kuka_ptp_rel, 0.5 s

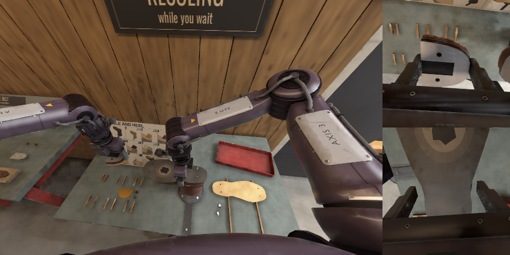R joints 100 8 -114 105 -66 4 106, 379 15 237, 0 0 -100, 99 -17 0, 95. L joints 117 56 -130 106 -69 9 -55, 460 311 277, 0 0 -100, -18 -98 0, 71. Torso joints 850. Base. Camera 136 -3 800, 67 -5 -74, -7 -100 0

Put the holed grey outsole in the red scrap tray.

R: PTP_REL {A1 -0.14, A2 -0.18, A3 -0.01, A4 -0.43, A5 -0.10, A6 0.16, A7 0.10}
R: GRIP(55.4)
L: GRIP(60.9)
